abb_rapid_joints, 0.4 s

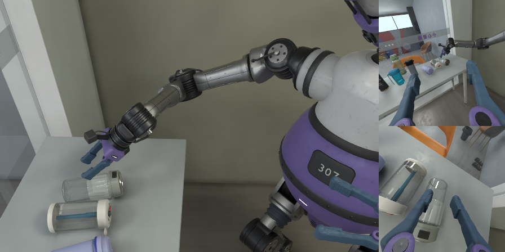R joints 41 53 -34 100 -156 82 51, 605 -469 861, 61 -40 -68, -46 -88 10, 40. L joints 30 51 -23 135 -84 38 -16, 401 90 1040, 31 -95 -7, -95 -32 6, 100. Torso joints 130. Camera 836 193 1534, -52 -57 -64, -73 68 0
T_ROB_R: MoveAbsJ [40.8,53.5,-33.8,99.8,-155.9,81.8,50.8], vmax, fine, tool0;
T_ROB_R: g_MoveTo 39.7;
T_ROB_L: MoveAbsJ [30.4,51.2,-23.3,134.6,-83.8,37.8,-15.9], vmax, fine, tool0;
T_ROB_L: g_MoveTo 100.0;
Set_torso [129.7];

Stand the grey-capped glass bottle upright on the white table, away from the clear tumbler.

T_ROB_R: MoveAbsJ [39.1,51.9,-32.2,101.5,-157.5,83.2,58.2], vmax, fine, tool0;
T_ROB_R: g_MoveTo 89.4;
T_ROB_L: MoveAbsJ [30.4,51.2,-23.3,134.6,-83.7,37.8,-15.9], vmax, fine, tool0;
